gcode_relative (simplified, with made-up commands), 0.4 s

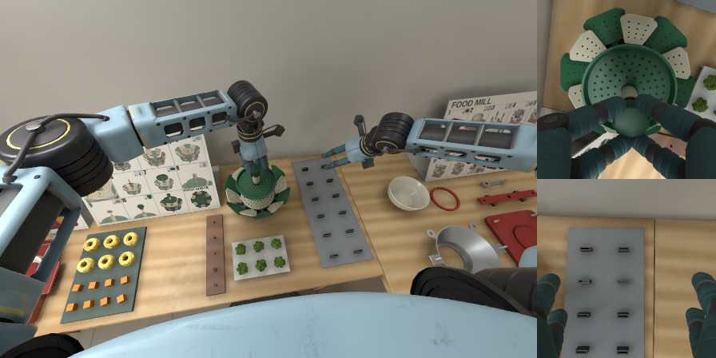R 495 -319 174, 42 2 -91, 4 -100 0, 112, tips 18 -66 131, 19 65 131, -19 65 132, -19 -65 131. L 483 -24 202, -1 0 -100, -96 -28 1, 6, tips 20 14 128, 19 -8 126, -19 -3 123, -19 11 127. Base. Head -9 57. Camera 124 -12 697, 53 -8 -84, -15 -99 0

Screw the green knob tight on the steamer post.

T2 G91 G1 X-0.4 Y0.2 Z0.0 A0.0 B0.0 C0.0 S17.4
T2 M100 (thumb) 0.1 8.5 2.8
T2 M100 (index) 0.0 -12.1 4.7
T2 M100 (middle) 0.0 -11.6 3.8
T2 M100 (ring) 0.0 13.0 4.3
